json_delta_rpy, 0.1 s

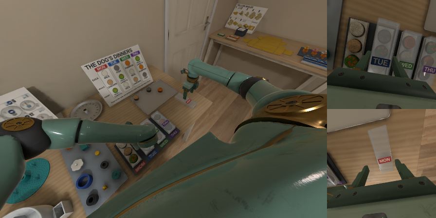R 447 -470 94, -1 1 -100, 25 -97 -1, 74. L 339 -58 71, 37 8 -93, 20 -98 0, 58. Base. Camera 94 -40 636, 50 -32 -80, -54 -84 0

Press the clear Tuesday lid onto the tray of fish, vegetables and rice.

{"right": {"position": {"x": 2.8, "y": -1.6, "z": -11.0}, "rotation": {"roll": -0.3, "pitch": -0.3, "yaw": 0.5}}, "left": {"grip": 0.43}}
